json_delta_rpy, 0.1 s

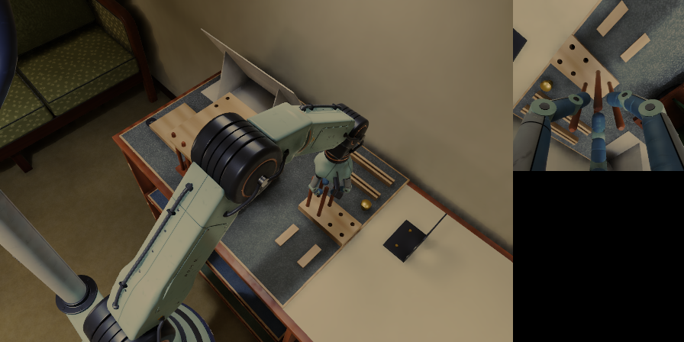R 561 3 1011, 0 0 -100, -26 96 0, 25, tips 0 -21 147, 18 11 147, -17 10 147. Base. Camera 62 -248 1876, 38 40 -83, 73 -69 0

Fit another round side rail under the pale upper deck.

{"arm": {"grip": 0.08, "thumb": {"thumb_x": 0.0, "thumb_y": 11.1, "thumb_z": 0.0}, "index": {"index_x": -8.3, "index_y": -5.0, "index_z": -0.4}, "middle": {"middle_x": 8.2, "middle_y": -5.0, "middle_z": 0.0}}}
